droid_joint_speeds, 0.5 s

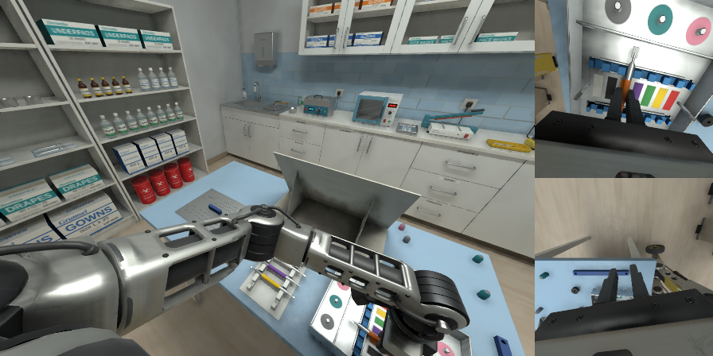R joints 103 98 -109 122 -95 86 109, 300 -421 150, 0 0 -100, -100 -9 0, 22. L joints 64 -9 -93 77 -115 85 -15, 345 -127 24, 0 0 -100, 98 -20 0, 9. Torso joints 480. Base. Camera 119 40 533, 74 38 -55, 46 -89 0

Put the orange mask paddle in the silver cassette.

[0.00, 0.00, 0.00, 0.00, 0.00, 0.00, 0.00, 0.80, -0.01, 0.00, -0.01, -0.01, 0.00, -0.01, 0.00, 0.94, 0.000, 0.000, 0.000, 0.000]
